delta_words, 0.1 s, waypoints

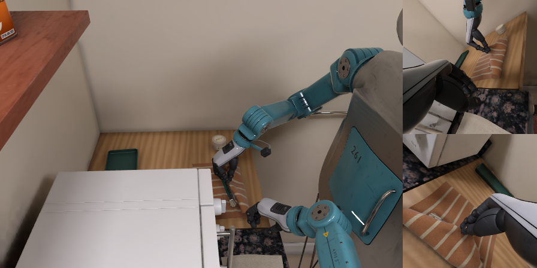R 84 738 747, 12 99 1, -98 12 -13, 0, tips 15 42 126, 23 47 125, 6 51 127. L 160 704 535, -18 97 17, 72 25 -65, 18, tips 15 -31 125, 21 -63 126, 4 -63 125. Base. Camera 1704, 0 60 80, 100 0 0

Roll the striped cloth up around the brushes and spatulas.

R left 20 down 20 tipleft 2t501525490i496487494m499489494 L up 1 near 1 tipaway 0 open 1t500501500i500500500m500500500 B500500500
